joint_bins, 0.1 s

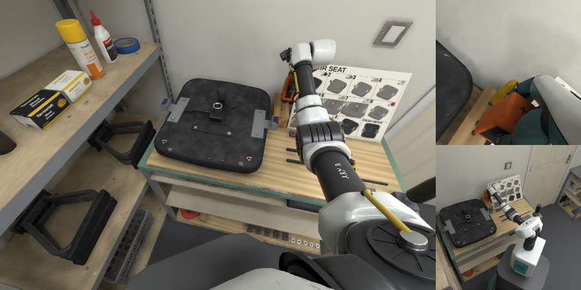R joints 55 32 52 15 -71 9, 618 -567 218, 4 1 -100, 87 -49 3, 36, tips 17 20 124, 24 70 125, 5 70 125, -11 43 56, -22 42 51. Torso joints 381. Base. Head -20 50. Camera 74 -32 677, 59 -22 -78, -34 -94 0

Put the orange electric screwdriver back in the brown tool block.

128 128 127 128 129 128 56 128 128 128 128 128 128 128 128 128 128 128 128 128 128 128 128 128 128 128 128 128
